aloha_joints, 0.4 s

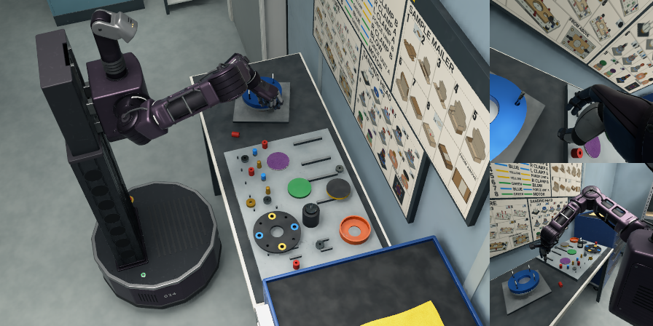R joints 120 16 -128 111 -106 72 -56, 505 -49 126, 0 0 -100, 88 -48 0, 32, tips 12 17 104, 20 62 105, 5 62 105, -8 34 56, -18 33 50. Torso joints 530. Base. Camera 129 -1400 1577, 12 61 -78, 96 -28 -7
[2.098, 0.280, -2.229, 1.931, -1.848, 1.256, -0.980, 0.40, 0.012, 0.017, 0.104, 0.020, 0.062, 0.105, 0.005, 0.062, 0.105, -0.008, 0.034, 0.056, -0.018, 0.033, 0.050, 0.530, 0.000, 0.000, 0.000]

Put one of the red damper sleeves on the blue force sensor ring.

[2.127, 0.357, -2.370, 2.094, -1.902, 1.253, -0.763, 0.46, 0.012, 0.015, 0.104, 0.020, 0.064, 0.105, 0.005, 0.064, 0.105, -0.008, 0.034, 0.056, -0.018, 0.032, 0.050, 0.530, 0.000, 0.000, 0.000]
